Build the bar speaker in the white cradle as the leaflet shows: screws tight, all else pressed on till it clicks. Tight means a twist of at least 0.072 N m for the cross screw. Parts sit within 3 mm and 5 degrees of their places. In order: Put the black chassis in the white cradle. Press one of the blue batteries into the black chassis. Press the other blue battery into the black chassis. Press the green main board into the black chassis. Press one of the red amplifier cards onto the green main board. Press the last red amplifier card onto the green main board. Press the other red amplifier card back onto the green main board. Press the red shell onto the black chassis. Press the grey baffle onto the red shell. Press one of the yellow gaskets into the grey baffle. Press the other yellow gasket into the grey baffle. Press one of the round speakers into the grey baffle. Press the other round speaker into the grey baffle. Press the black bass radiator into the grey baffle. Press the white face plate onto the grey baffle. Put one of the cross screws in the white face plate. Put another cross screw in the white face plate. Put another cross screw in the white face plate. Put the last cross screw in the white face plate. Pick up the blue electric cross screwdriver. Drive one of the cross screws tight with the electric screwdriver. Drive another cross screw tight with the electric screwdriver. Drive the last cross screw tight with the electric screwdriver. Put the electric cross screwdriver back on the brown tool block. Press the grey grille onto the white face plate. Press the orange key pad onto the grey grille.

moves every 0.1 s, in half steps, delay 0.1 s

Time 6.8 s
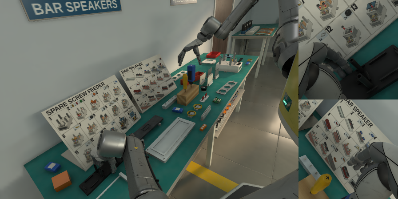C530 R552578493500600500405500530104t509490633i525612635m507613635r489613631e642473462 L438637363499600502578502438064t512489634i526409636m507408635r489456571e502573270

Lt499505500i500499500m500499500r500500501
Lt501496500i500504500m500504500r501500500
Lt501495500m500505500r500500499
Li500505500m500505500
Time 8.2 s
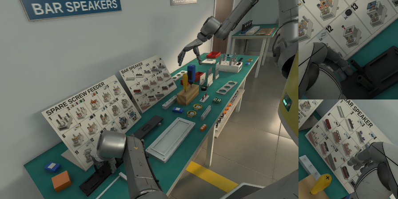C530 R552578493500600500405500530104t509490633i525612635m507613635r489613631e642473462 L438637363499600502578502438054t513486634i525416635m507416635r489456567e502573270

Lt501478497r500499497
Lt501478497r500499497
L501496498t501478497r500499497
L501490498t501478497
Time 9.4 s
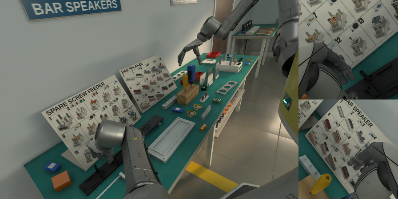C530 R552578493500600500405500530104t509490633i525612635m507613635r489613631e642473462 L440624364498600502578502438027t515470633i525427635m507426634r489456568e501565268

L510474501t500497501i500505500
L507480501t501495500i500506500m500504500
L506486500t501495500i500506500m500504500
Lt501495500i500506500m500504500
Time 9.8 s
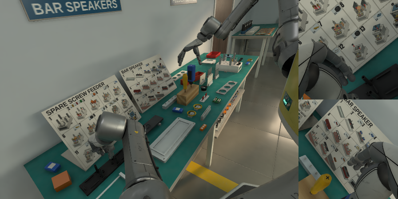C530 R552578493500600500405500530104t509490633i525612635m507613635r489613631e642473462 L442619364498600502578502438019t516468634i525433636m507430635r489456571e501563267

Lt501496500i500506500m500504500
L501498498t501496500i500506500m500504500
Lt501496500i500506499m500504500
Lt501496500i500506499m500504500
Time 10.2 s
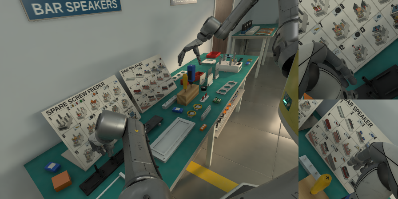C530 R552578493500600500405500530104t509490633i525612635m507613635r489613631e642473462 L442619364499600502578502438008t516462634i525441636m507436635r489456571e501563267

Lt501496500i500504500m500504500
Lt500502500i500495500m500499500
L498504499t499505500i500489500m500496500
L495512496t500501500i500495500m501500500
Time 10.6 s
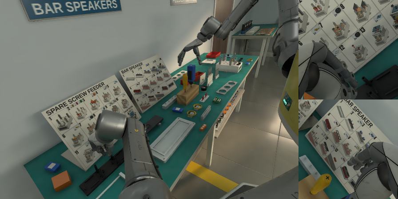C530 R552578493500600500405500530104t509490633i525612635m507613635r489613631e642473462 L442619364499600502578502438004t517460634i525442635m507438635r489456571e501563267

L494520495500502500500t500502500i500496500m500499500
L491522495t500502500i500498500m500499500
L491524495t499506500i500494500m500494500
L494524495500500500500t500501500i500499500m500499500
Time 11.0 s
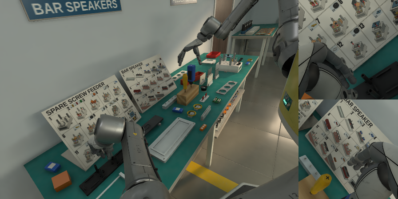C530 R552578493500600500405500530104t509490633i525612635m507613635r489613631e642473462 L440623364499600502578502437011t516463634i525435635m507436635r489456571e501566268

L494526495t499503500i500497500m500497500
L495528496t499505500i500495500m500495500
L498528496t499509500i500491500m500491500
L500528497t498510500i500489500m500489500e501510508
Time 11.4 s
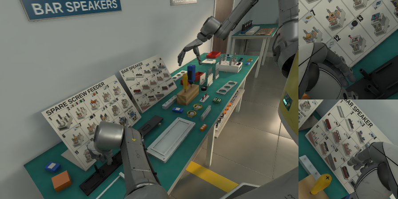C530 R552578493500600500405500530104t509490633i525612635m507613635r489613631e642473462 L439630363499600501578501437022t515469634i525430635m507430635r489456571e502569269

L501528498t498511500i500489500m500489500e501510508
L501528498t498511500i500489500m500489500e501516508
L500524497t498511499i500490500m500489500e502518507
L500518497t498512499i500489500m500489500
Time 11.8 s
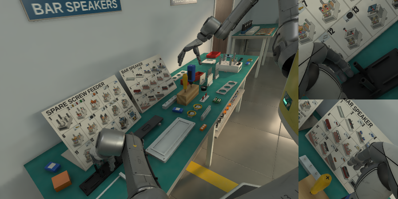C530 R552578493500600500405500530104t509490633i525612635m507613635r489613631e642473462 L438635363499600502578502437049t513481634i525416635m507416635r489456571e502571270

L503518497t498514500i500492500m500492500
Lt498515500
L502516494500500500500t497516500
L502512494t498513500
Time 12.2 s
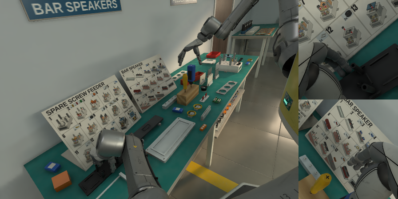C530 R552578493500600500405500530104t509490633i525612635m507613635r489613631e642473462 L438637363499600501578501437072t511495633i525407635m507407635r489456571e502572271

Lt499505500
Lt500503500i500499500
Lt500497500i500501500m500501500
Lt500490501i500504500m500503500r500500498
Lt501484501i500508500m500507500r500500497
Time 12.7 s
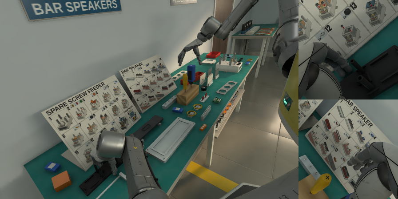C530 R552578493500600500405500530104t509490633i525612635m507613635r489613631e642473462 L438637363499600501578501437074t511497633i525406635m507406635r489456571e502572270

Lt501477499i499511500m499510499r500500497
L500502497t501477499i499509500m499509499r500500497
Lt500499500i500495500m500495501r500500503
L500502500t499503500i501492500m500493501
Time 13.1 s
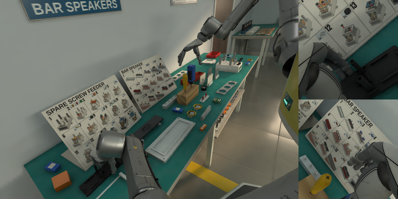C530 R552578493500600500405500530104t509490633i525612635m507613635r489613631e642473462 L438637363500600501578501437057t512487634i525414636m506414635r489456568e502572270

Lt499504500i501492500m501492501
Li500498500m500498500r500500501
Lt500501500i500501500m500502500
Lt500499500i500504500m500505500
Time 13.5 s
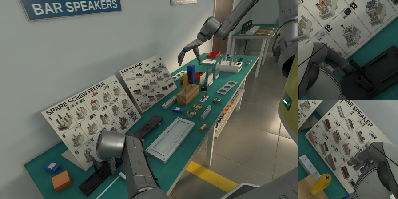C530 R552578493500600500405500530104t509490633i525612635m507613635r489613631e642473462 L438637363499600501578501437065t512489634i526407636m507407635r489456572e502572270

Li500504500m500505500
Li500505500m500505500
Li500505500m500505500
Li500505500m500505500
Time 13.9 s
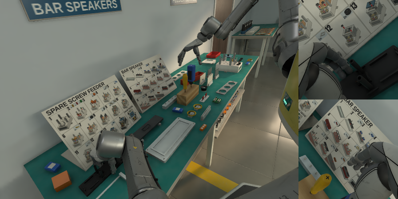C530 R552578493500600500405500530104t509490633i525612635m507613635r489613631e642473462 L438637363499600501578501437059t512488634i526412636m507413635r489456572e502572270

Li500505500m500501500
Lt500497500i500501500m500501500
L503500497t500491499i500502499m500503499r500500498
L503498497t501486499i499505499m500506498r500500497
L501492498t501486499i499506499r500500497
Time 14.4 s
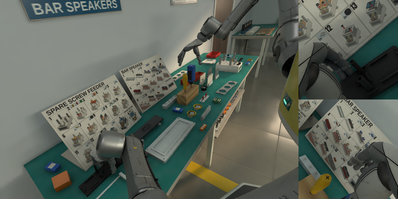C530 R552578493500600500405500530104t509490633i525612635m507613635r489613631e642473462 L438637363499600501578501437056t512487634i526415635m507415635r489456570e502572270

L500488500t501486499i499507500m500508499r500500497
L502484501t501486499i500508500r500500497
L503482500t501486499r500500497
L503482497t501486498r500500497
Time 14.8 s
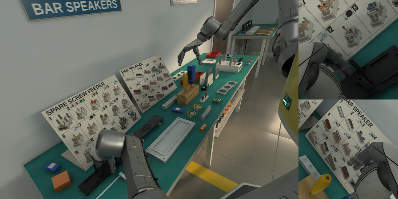C530 R552578493500600500405500530104t509490633i525612635m507613635r489613631e642473462 L438635363499600501578501437055t512487634i526416636m507416636r489456566e502571270

L503484497t501486498i499506499r500499497
L501490498t500490499i499507499m500507499r500499497
L501492498t500493499i500506499m500506499r500499497
Lt499504502i501500501m500500501r500501508
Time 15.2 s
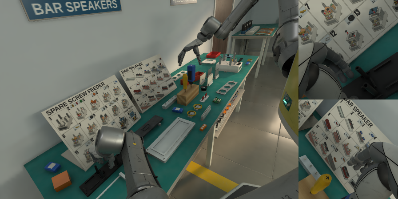C530 R552578493500600500405500530104t509490633i525612635m507613635r489613631e642473462 L438632363499600501578501437030t515471633i525425635m507425634r489455562e502569269

Lt499504502i501501501m500501502
Lt500500502i500503501m500502502r500501508
Li500505500m500505500
Lt501494500i500506500m500506500
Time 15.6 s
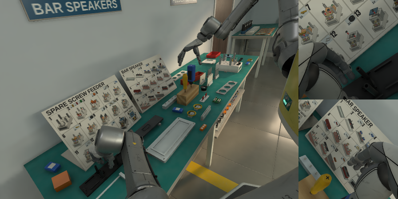C530 R552578493500600500405500530104t509490633i525612635m507613635r489613631e642473462 L439632363499600501578501437028t515472635i526428636m507428636r489457571e502569269

Lt501494500i500506500m500506500
Lt501495500i500506500m500505500
Lt501495500i500506500m500506500
Lt501495500i500506500m500506500
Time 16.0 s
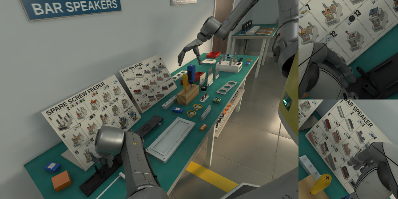C530 R552578493500600500405500530104t509490633i525612635m507613635r489613631e642473462 L439632363499600501578501437014t516465635i526435636m507435636r489457572e502569269

Lt501495500i500506500m500506500
Lt501495500i500506500m500506500
Lt500499500i500501500m500498500
L501490498500502500500t499504500i500493500m500493500
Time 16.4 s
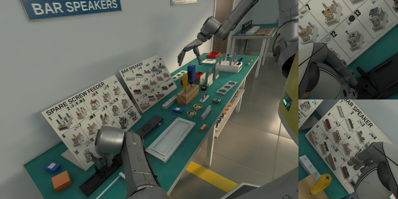C530 R552578493500600500405500530104t509490633i525612635m507613635r489613631e642473462 L439632363499600501578501437001t517459635i526442636m507442636r489457572e502569269

L501480498t500499500i500498500m500499500
L501468498498504499500t500501500i500497500m500499500
L501460498498506499500
L501462498498508499500t499504499i500495499m500495499
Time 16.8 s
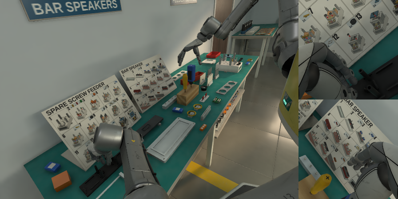C530 R552578493500600500405500530104t509490633i525612635m507613635r489613631e642473462 L438627363500600501576501435006t517461635i526439636m507438636r489457572e501565269

L503468497498510499500t500500499i500500499m500500499
L501478496500514500500t500502500i500498500m500498500
L501490496500518500500t500502500i500498500m500498500
L500496497500520500500t499506500i500494500m500494500
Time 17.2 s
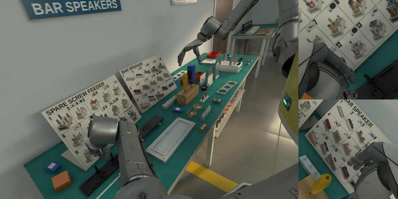C530 R552578493500600500405500530104t509490633i525612635m507613635r489613631e642473462 L439622363500600500570500429011t516463634i526436635m507436635r489457572e501561268

L501496498500522500500t500501500i500499500m500499500
L503496497500522500500t499503500i500497500m500497500
L503496497501520498500
L501496496501520498500t499505500i500494500m500495500
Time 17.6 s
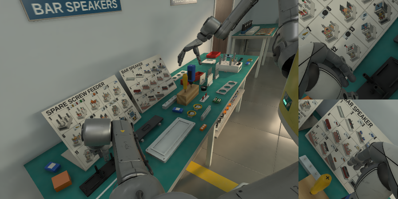C530 R552578493500600500405500530104t509490633i525612635m507613635r489613631e642473462 L439621362500600500557500418018t516467634i526432635m507432635r489457572e500559268

L501496496500522500500t500502500i500499500m500499500e496488507
L503496497500522500500t499504500i500497500m500496500e496488510
L503498497500522500500t500501500i500499500m500499500
L503498497500520500500t499504500i500495500m500495500
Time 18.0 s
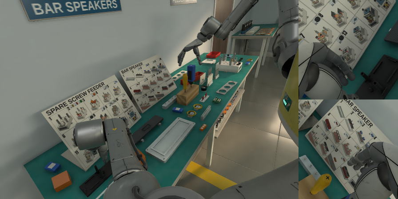C530 R552577493500600500405500530104t509490633i525612635m507613635r489613631e643473463 L439621362500600500543500410026t515471634i526428635m507428635r489457572e500557269

L503500497500520500500t500501500i500499500m500499500
L501496498500522500500t499504500i500496500m500496500
L501496496500522500500t500502500i500499500m500499500
L503496497500522500500t499505500i500496500m500496500
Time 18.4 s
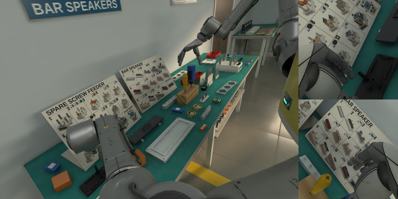C530 R552578493500600500405500530104t509490633i525612635m507613635r489613631e643473463 L439621362500600500528500404033t515474634i526425635m507424635r489457572e499557271

L503498497500520500500t500501500i500499500m500499500
L501500496500520500500t499504500i500496500m500496500
L503498497500522500500t500501500i500499500m500499500
L503498497500522500500t499504500i500496500m500496500
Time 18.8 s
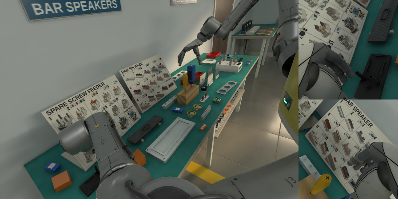C530 R552578493500600500405500530104t509490633i525612635m507613635r489613631e643473463 L439621361500600500513500401040t514477634i526421635m507421635r489457572e499559273

L501498498500520500500t500501500i500499500m500499500
L501498498498520499500t499504500i500496500m500496500
L501498498498522499500t500501500i500499500m500499500
L501498496500522500500t499504500i500496500m500496500
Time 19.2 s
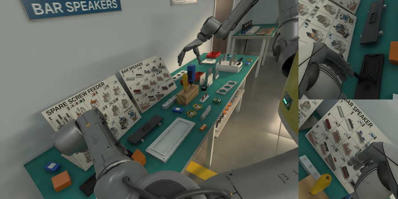C530 R552578493500600500405500530104t509490633i525612635m507613635r489613631e643473463 L439621361500600500496500400046t514480634i526418635m507418635r489457572e498560278

L503500497500520500500t499506500i500494500m500494500
L503504497500518500500t498509500i500491500m500491500
L503510497500514500500t498511500i500490500m500490500
L503510497500508500500t498511500i500489500m500489500
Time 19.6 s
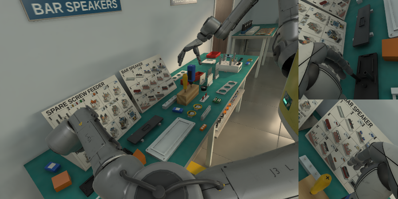C530 R552578493500600500405500530104t509490633i525612635m507613635r489613631e643473463 L439622361500600500482500402061t512488634i526410635m507410635r489457572e498561282

Lt498511500i500489500m500489500
Lt498511500i500489500m500489500
Lt498511499i499490500m500489500
Li499495500
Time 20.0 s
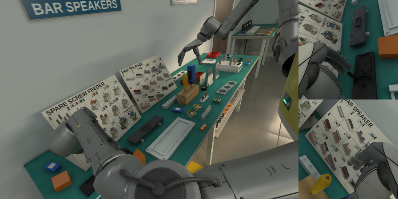C530 R552578493500600500405500530104t509490633i525612635m507613635r489613631e643473463 L439623361500600500480500402091t510503634i526395635m507396635r489457572e498562283

Li500496500
hold
L503502500
L503508500
